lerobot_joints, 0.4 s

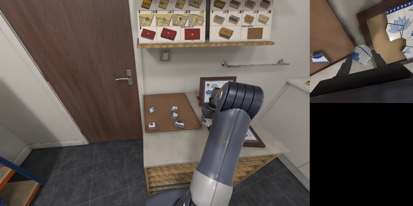R joints 30 45 69 0 66 -18, 518 -267 901, -1 0 -100, -20 -98 1, 62. Torso joints 455. Base. Camera 26 144 1492, 77 -7 -63, -10 -100 0
{"j1.pos": 30.2, "j2.pos": 44.9, "j3.pos": 69.3, "j4.pos": -0.4, "j5.pos": 66.0, "j6.pos": -18.2, "grip.pos": 56, "t1.pos": 455.0, "forward.pos": 0.0, "left.pos": 0.0, "turn_left.pos": 0.0}

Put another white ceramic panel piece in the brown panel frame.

{"j1.pos": 36.9, "j2.pos": 46.4, "j3.pos": 67.3, "j4.pos": -0.5, "j5.pos": 66.0, "j6.pos": -7.9, "grip.pos": 47, "t1.pos": 455.0, "forward.pos": 0.0, "left.pos": 0.1, "turn_left.pos": 0.0}
